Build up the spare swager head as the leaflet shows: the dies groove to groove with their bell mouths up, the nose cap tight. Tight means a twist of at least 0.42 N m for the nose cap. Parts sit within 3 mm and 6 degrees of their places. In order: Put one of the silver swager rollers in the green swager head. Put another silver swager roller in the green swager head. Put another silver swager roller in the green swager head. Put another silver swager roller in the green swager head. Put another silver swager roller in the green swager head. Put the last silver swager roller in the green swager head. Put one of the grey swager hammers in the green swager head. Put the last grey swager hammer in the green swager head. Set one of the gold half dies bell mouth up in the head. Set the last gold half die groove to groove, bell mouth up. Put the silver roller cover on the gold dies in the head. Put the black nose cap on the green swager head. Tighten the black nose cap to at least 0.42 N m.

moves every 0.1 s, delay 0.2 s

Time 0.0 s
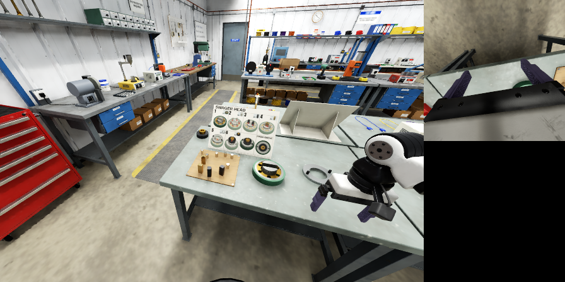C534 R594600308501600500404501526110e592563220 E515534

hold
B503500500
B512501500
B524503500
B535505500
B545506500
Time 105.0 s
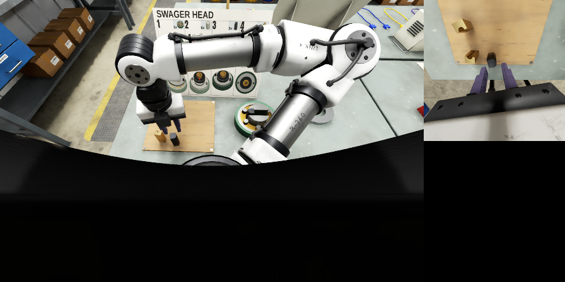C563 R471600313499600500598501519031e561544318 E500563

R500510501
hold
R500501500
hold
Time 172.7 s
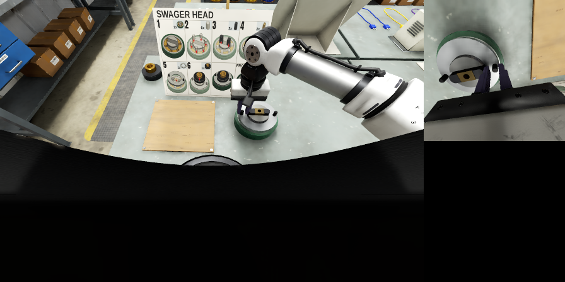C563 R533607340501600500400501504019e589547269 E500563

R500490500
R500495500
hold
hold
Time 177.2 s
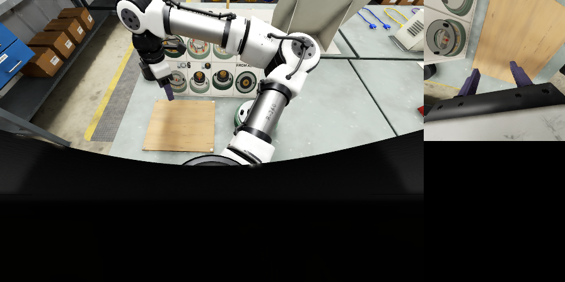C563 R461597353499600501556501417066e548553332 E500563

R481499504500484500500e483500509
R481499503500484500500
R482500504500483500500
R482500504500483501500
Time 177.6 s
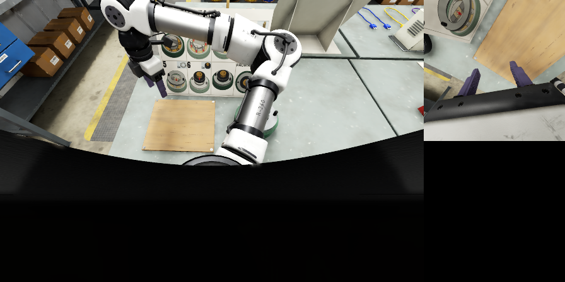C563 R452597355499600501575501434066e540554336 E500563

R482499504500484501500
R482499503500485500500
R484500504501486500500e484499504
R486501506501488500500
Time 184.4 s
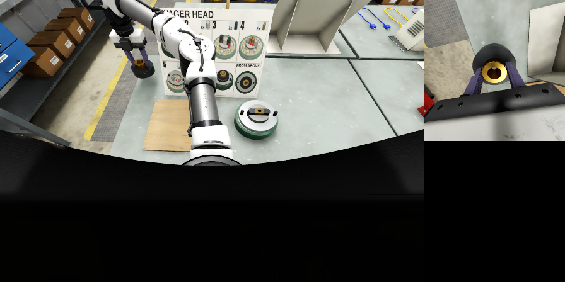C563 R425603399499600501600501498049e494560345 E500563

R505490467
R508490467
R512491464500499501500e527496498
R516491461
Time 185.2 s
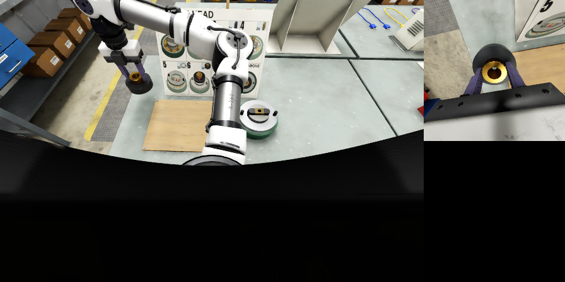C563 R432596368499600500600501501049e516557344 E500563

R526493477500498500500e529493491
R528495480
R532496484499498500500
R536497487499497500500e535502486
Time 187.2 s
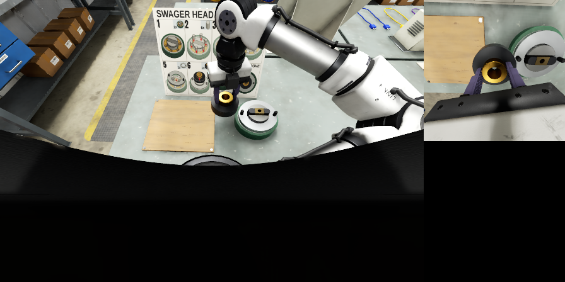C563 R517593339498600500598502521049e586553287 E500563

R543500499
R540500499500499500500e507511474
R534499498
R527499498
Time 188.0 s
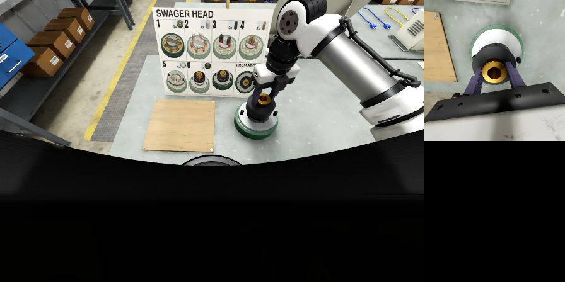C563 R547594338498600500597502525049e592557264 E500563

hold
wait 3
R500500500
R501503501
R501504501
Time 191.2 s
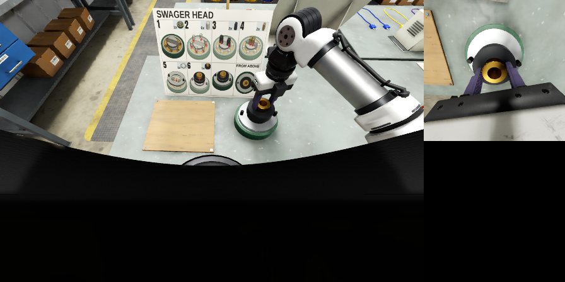C563 R548600338499600500597501525049e593560262 E500563

hold
hold
hold
R500500500
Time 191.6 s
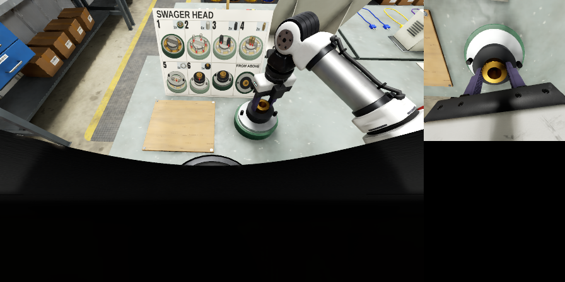C563 R548601338499600500597502525049e593561262 E500563

R500501500
R500501500
R500500500
hold
hold
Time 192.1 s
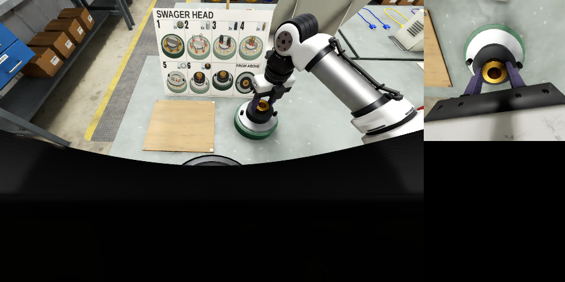C563 R548602338499600500597501525049e593562262 E500563

hold
R500500499
R500501499
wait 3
R500502499500504500500
R500502499500508500500
R500502499500513500500e499496497
R500502499500517500500
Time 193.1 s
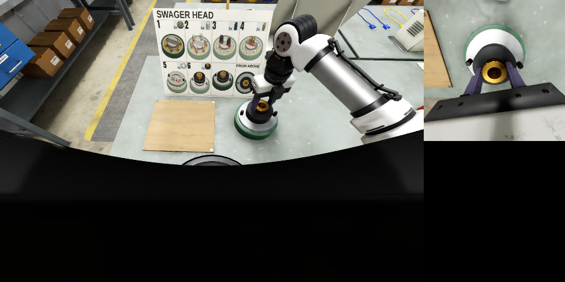C563 R548602338499600500597501523049e593562263 E500563

R501502500500519500500
R501502500500519500500e500494498
R501502500500518500500
R501502500500518500500
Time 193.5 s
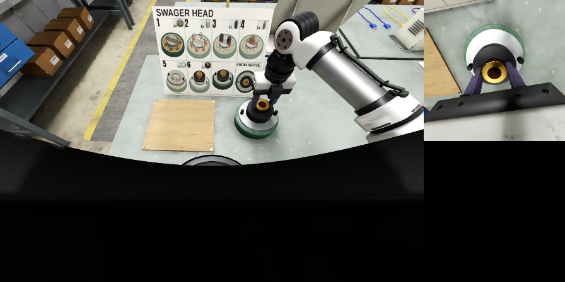C563 R548601339499600500600501500049e593559262 E500563

R501502500500519500500e499494497
R501502499500519500500
R501502499500519500500
R501502499500519500500
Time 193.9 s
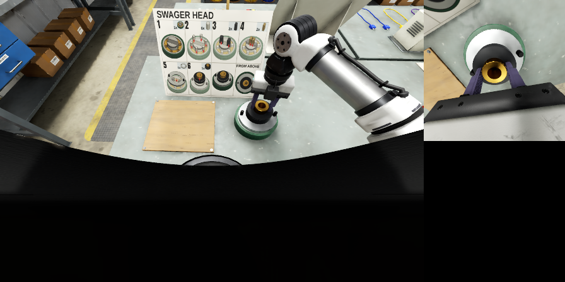C563 R548602339499600500596501473049e592557261 E500563

R501502499500519500500e498493497
R501502499500518500500
R501502499500518500500
R501502499500519500500
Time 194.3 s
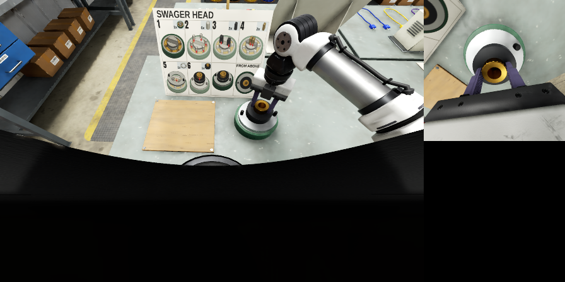C563 R548602339499600501585501448049e592554260 E500563

R501502499500519500500e499493497
R501502499500519500500
R501502499500519500500
R501502499500519500500e498493497
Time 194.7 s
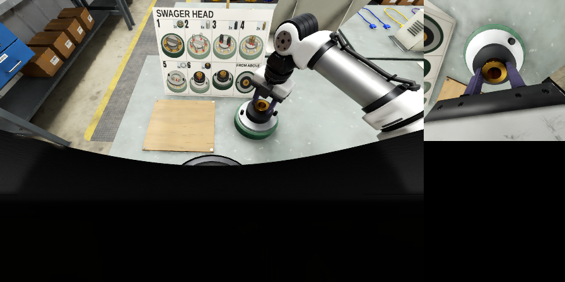C563 R548602339499600501568501427049e591552260 E500563

R501501499500519500500
R501501499500518500500
R501501499500518500500e498494497
R501501499500519500500
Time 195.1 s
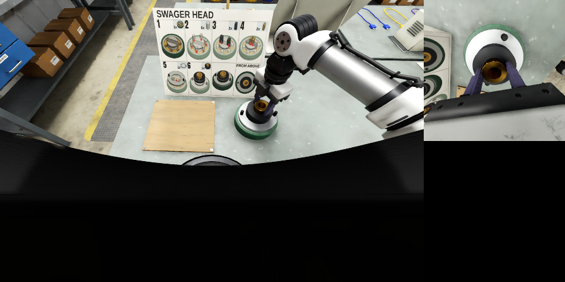C563 R548602339500600501545501411049e590549259 E500563

R501501499500519500500
R501501499500519500500e498492497
R501502499500519500500
R501502499500519500500
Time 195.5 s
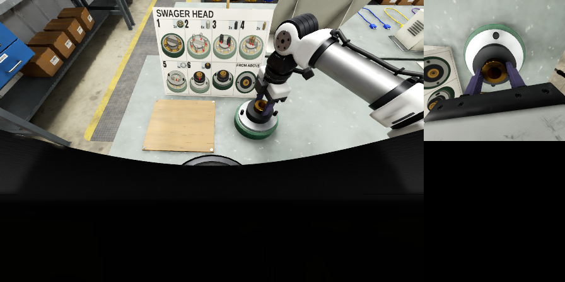C563 R548602339500600501520501402049e590546258 E500563

R501502499500518500500e501503499
R501501499500518500500e503510500
R501501499500519500500
R501501500500519500500
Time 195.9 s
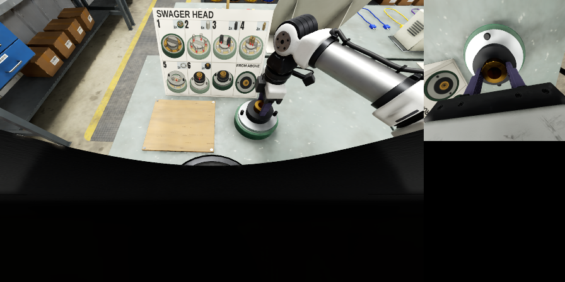C563 R548602339500600501493501400049e589544258 E500563

R501501500500519500500
R501501500500519500500
R501501499500519500500
R501501499500519500500e501501499
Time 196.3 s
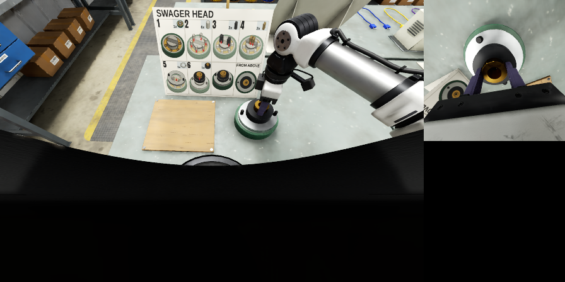C563 R548602339500600501466501406049e589545258 E500563

R501501499500519500500e503509500
R501501499500518500500
R501501499500514500500
R501501499500511500500
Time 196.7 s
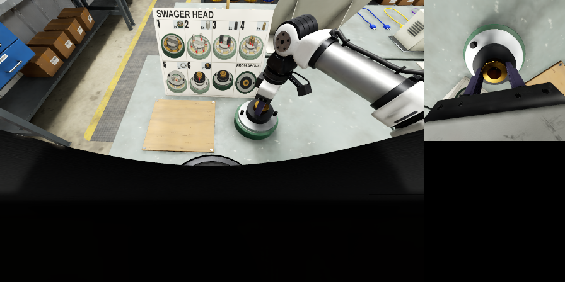C563 R548602339501600501441501419049e589545258 E500563

hold
R501501499500502500500
hold
hold
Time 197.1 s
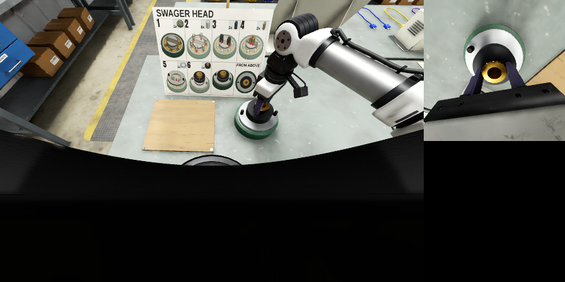C563 R548602339501600501429501429049e589544258 E500563

R501501499500504500500
R501501499500509500500
R501501499500513500500
R501501499500516500500
R501501499500518500500e501501499
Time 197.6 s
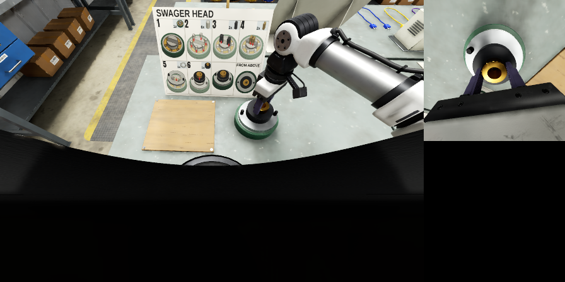C563 R548602339501600501425501434049e589544258 E500563

R501501499500518500500e503508500
R501500499500518500500
R501500499500519500500
R501501499500519500500
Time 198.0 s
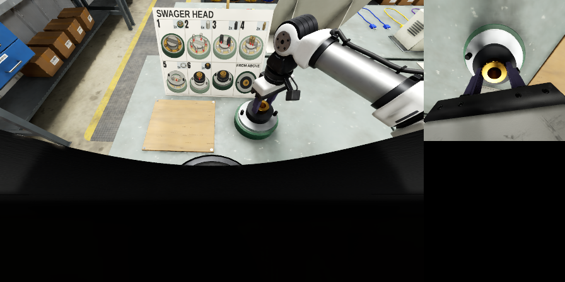C563 R548602339501600501411501455049e589545258 E500563

R501501499500518500500
R501501499500518500500e502503499
R501501499500518500500e504511501
R501501499500518500500
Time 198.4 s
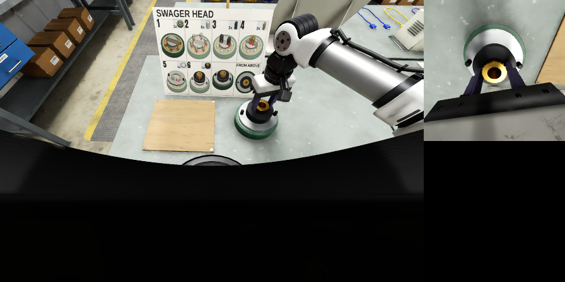C563 R548602339501600500402501480049e589543258 E500563

R501501499500518500500
R501501499500519500500
R501501499500519500500
R501501500500518500500
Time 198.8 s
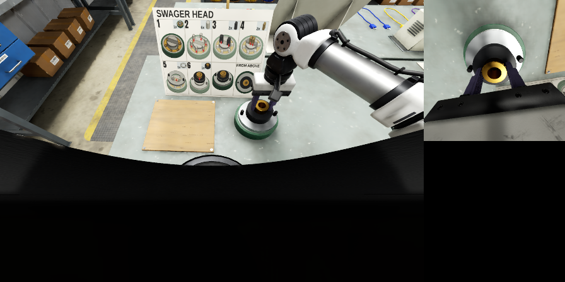C563 R548602339501600500400501506049e589545258 E500563

R501501500500518500500e501502499
R501501500500519500500e503510501
R501501500500518500500
R501501500500518500500
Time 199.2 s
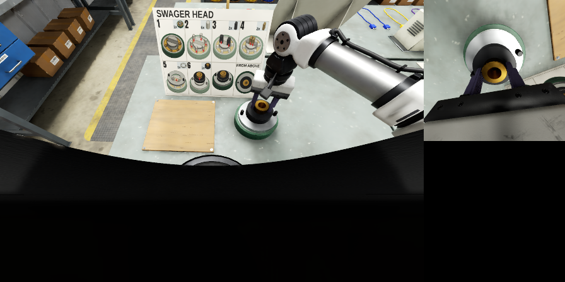C563 R549602339501600500406501533049e589544258 E500563

R501501500500518500500
R501501499500518500500
R501501499500519500500
R501501499500519500500e501502499
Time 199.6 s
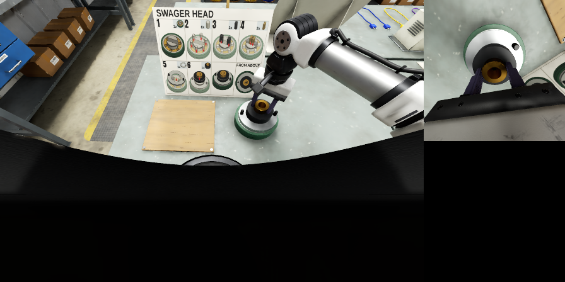C563 R549602339501600500418501557049e589544258 E500563

R501501499500518500500e504510501
R501501499500514500500
R501501499500510500500
R501501499500506500500
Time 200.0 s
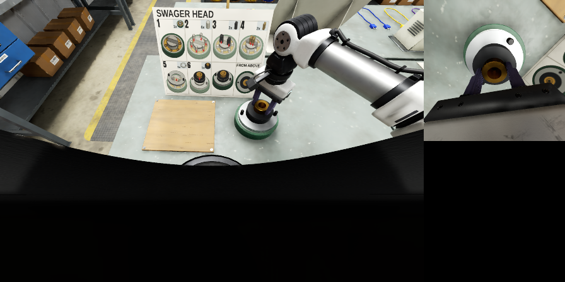C563 R549602339501600499436501577049e589545258 E500563

hold
hold
R501501499500507500500
R501501499500513500500
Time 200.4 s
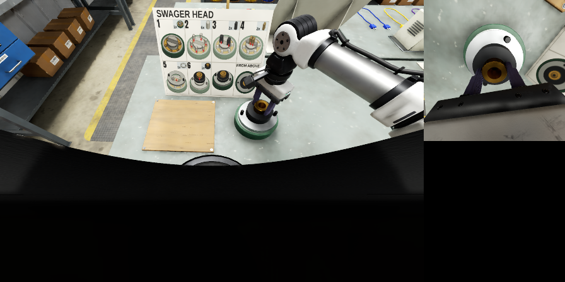C563 R549602339501600499443501582049e589545258 E500563

R501501500500515500500
R501501500500515500500
R501501500500516500500e501504499
R501501499500516500500e504511500
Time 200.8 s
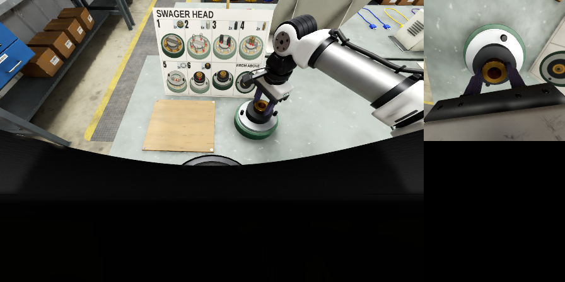C563 R549602339501600499456501590049e589544258 E500563

R501500499500516500500
R501500499500514500500
R501500499500509500500
hold
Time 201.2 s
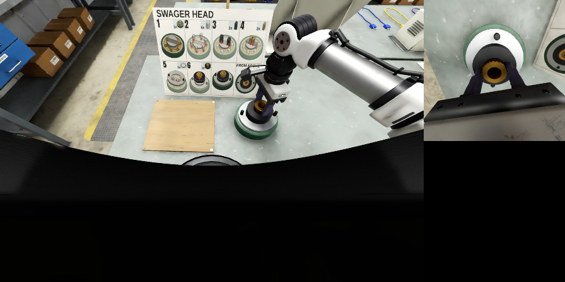C563 R548602338501600499477501597049e589546258 E500563

hold
R501501499500507500500
R501501499500513500500
R501501499500515500500
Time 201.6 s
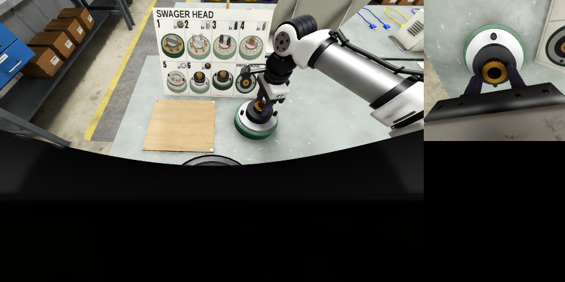C563 R548602338500600499485501599049e589545258 E500563

R501500499500515500500
R501500499500516500500e501504499
R501500499500516500500e504512501
R501500499500515500500
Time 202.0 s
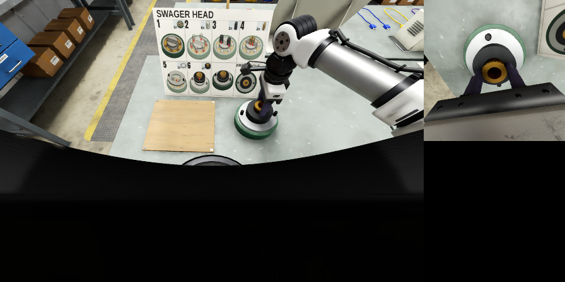C563 R548602338500600499505501600049e589543258 E500563

R501500499500514500500
R501500499500509500500
R501500499500504500500
hold
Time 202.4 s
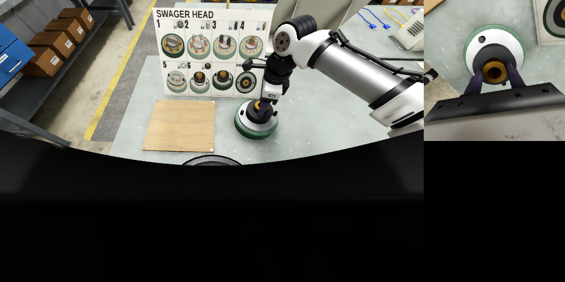C563 R548602338500600499527501596049e589545259 E500563

hold
R501500499500506500500
R501501499500513500500
R501500499500516500500
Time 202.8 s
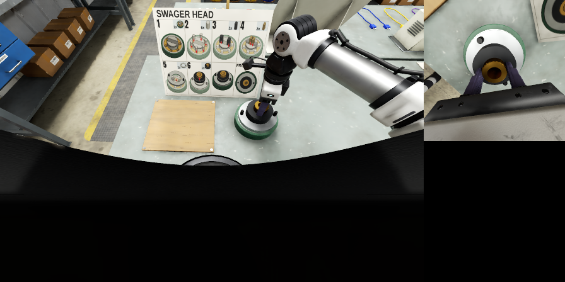C563 R548602338500600499530501595049e589545258 E500563

R501500500500515500500
R501500500500515500500
R501500499500516500500
R501500499500516500500
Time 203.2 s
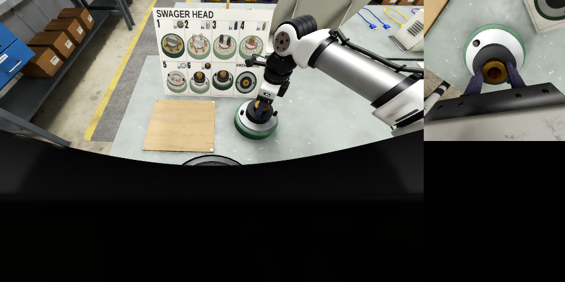C563 R548602338500600499548501587049e589543258 E500563

R501500500500514500500
R501500500500509500500e498494498
hold
hold
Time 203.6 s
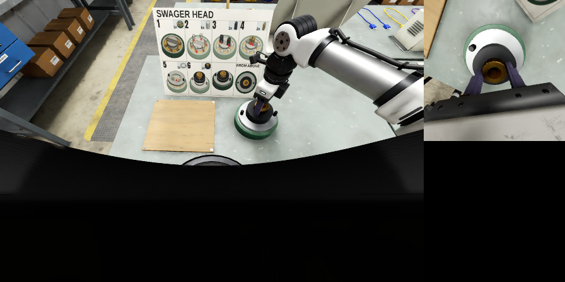C563 R548602338499600499566501575049e588541258 E500563

R501501500500500500514
hold
hold
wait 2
R501500499500499500500
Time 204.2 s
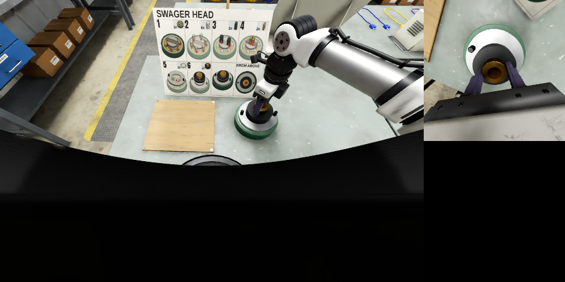C563 R548602338499600499569501573049e588540258 E500563

R501500499500492500500
R500500500500482500500
R500500500500468500500
R500501500500457500500e505516503
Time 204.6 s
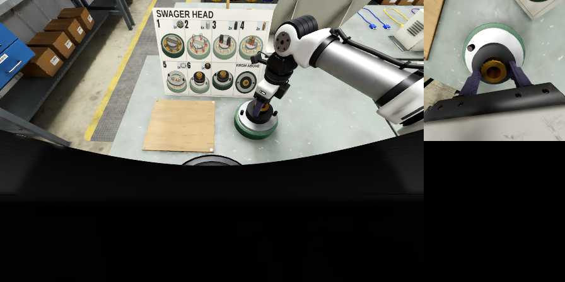C563 R549603338499600499565501576063e588541257 E500563

R500501500500452500500
R499500500500450500500
R499500500500450500500e505517504
R500500500500451500500
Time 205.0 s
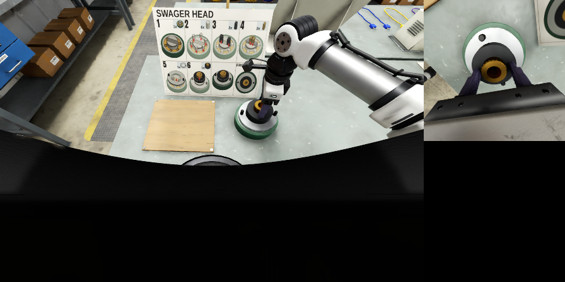C563 R549602338500600499512501599063e590548259 E500563

R500500500500451500500e503515504
R500501500500450500500
R500500500500450500500
R500500500500450500500e500502502
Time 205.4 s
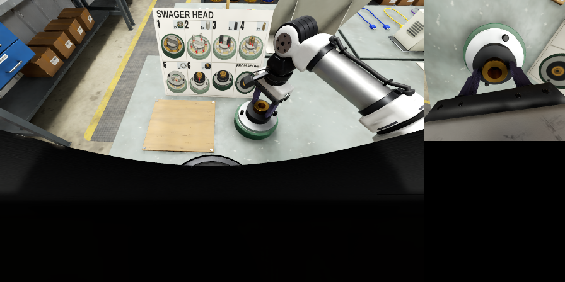C563 R549603339501600499442501581063e592556260 E500563

R500500500500450499500e499492499
R500500499500451499500
R499500500500451500500e501507502
R500501500500450500500e499496499
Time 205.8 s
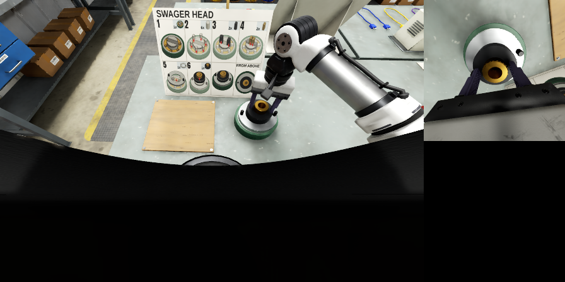C563 R549603339501600500402501519063e592558261 E500563

R500500500500450500500e500497499
R500500500500450500500e500503501
R500500500500450500500e499497499
R501500500500451500500e500499500
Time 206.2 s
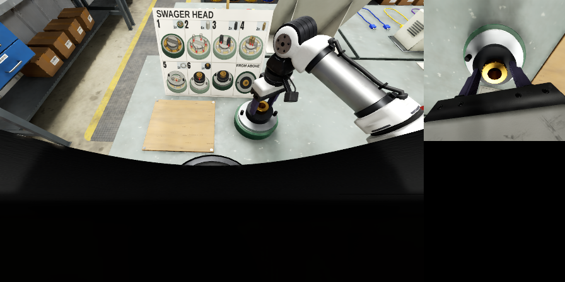C563 R548603339501600501415501448063e593559261 E500563

R500499500500451500500e501502501
R500500500500450500500e499496499
R500500500500450499500e500499500
R500499500500450500500e501504501
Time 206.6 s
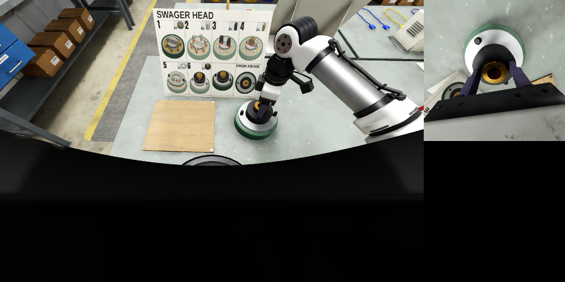C563 R548603339500600501473501404063e593560261 E500563

R499500500500450500500e500497499
R500501500500451500500e500499499
R500500500500451500500e500503500
R500500501500452500500e499496499
